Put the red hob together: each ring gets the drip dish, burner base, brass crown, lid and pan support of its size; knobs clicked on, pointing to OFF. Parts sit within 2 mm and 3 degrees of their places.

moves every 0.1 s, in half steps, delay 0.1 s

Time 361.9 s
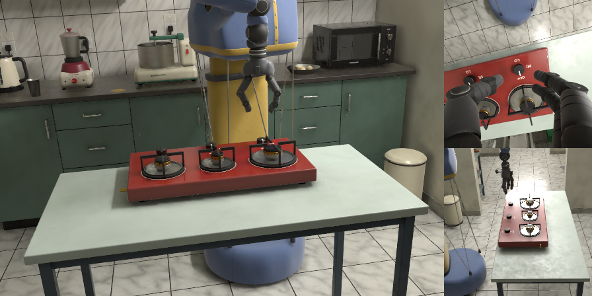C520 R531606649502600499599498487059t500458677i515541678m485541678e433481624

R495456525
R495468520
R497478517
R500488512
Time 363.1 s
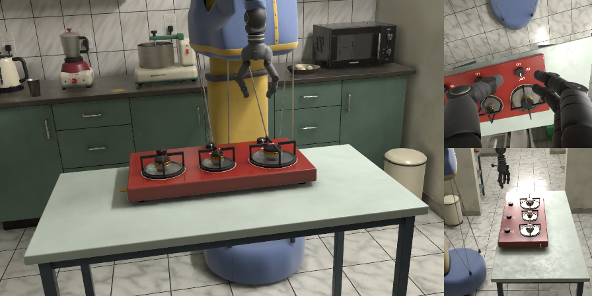C520 R530594655501600499599499487059t500458677i515541678m485541678e433473626

hold
hold
hold
hold
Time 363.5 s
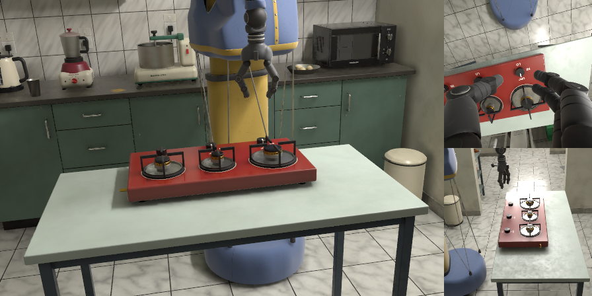C520 R530594655501600499599499487059t500458677i515541678m485541678e433473626

hold
hold
hold
hold
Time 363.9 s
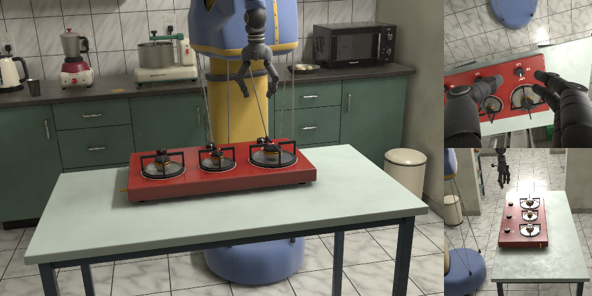C520 R530594655501600499599499487059t500458677i515541678m485541678e433473626

done
